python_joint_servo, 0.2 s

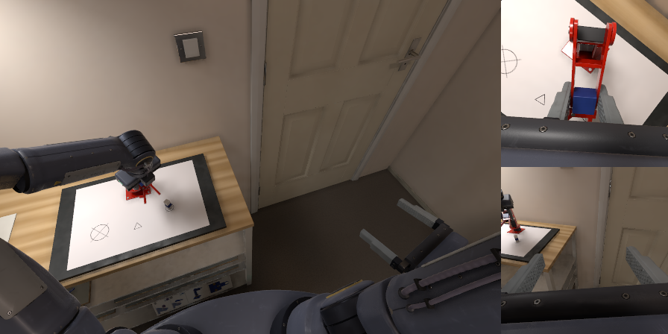R joints 77 -3 -22 140 57 93 13, 231 -336 274, 90 39 -19, 41 -91 9, 110. L joints 18 39 32 102 103 -58 99, 535 242 135, 31 28 -91, 68 -73 1, 32. Torso joints 530. Base. Camera 47 -13 739, 62 -11 -77, -17 -98 0
right.servo_j([1.347, -0.045, -0.379, 2.436, 1.001, 1.627, 0.232])
right.gripper.move(0.110)
left.servo_j([0.307, 0.684, 0.551, 1.782, 1.790, -1.011, 1.729])
left.gripper.move(0.032)
torso.move(0.530)
base.move(0.000, 0.000, 0.000)

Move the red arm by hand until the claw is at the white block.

left.servo_j([0.184, 0.752, 0.478, 1.788, 1.684, -1.089, 1.994])
left.gripper.move(0.026)
